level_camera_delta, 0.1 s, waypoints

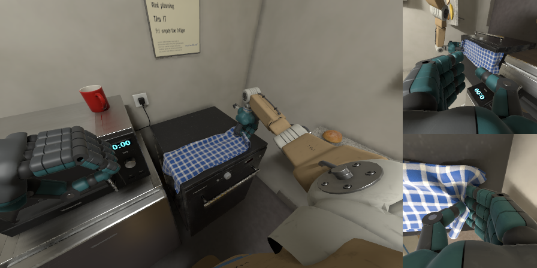R 273 556 698, 7 99 11, 85 -12 52, 0, tips 0 -23 178, 43 -1 182, 14 -1 182, -14 -1 182, -43 -1 182. L -235 264 202, 69 52 51, -38 86 -35, 26, tips 0 27 180, 43 -24 183, 14 -24 183, -14 -24 183, -43 -24 183. Head -31 39. Camera 604, 0 63 77, 100 0 0

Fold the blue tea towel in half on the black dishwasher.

R529502518508500495500t500513496i500496498m500496498r500496498l500496498 L500500499499500499501t500500500m500499500r500500500 E504499
